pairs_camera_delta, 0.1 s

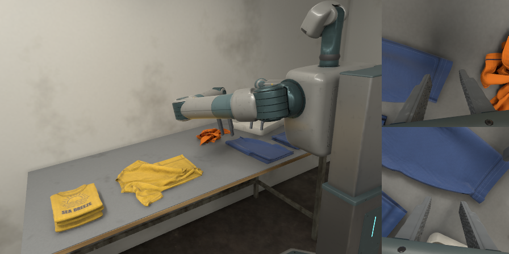R 396 3 1597, -7 99 14, -87 -13 48, 53. L 219 39 1576, 25 87 43, -83 -4 56, 52. Base. Camera 665, -8 -94 -34

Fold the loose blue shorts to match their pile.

R: position x=-23 y=+5 z=+13 rotation rx=-1.3 ry=+8.3 rz=+2.2 grip=-3 | L: position x=-3 y=+8 z=+1 rotation rx=+2.0 ry=+8.2 rz=+1.1 | base forward=+0 left=+0 turn_left=+0.0
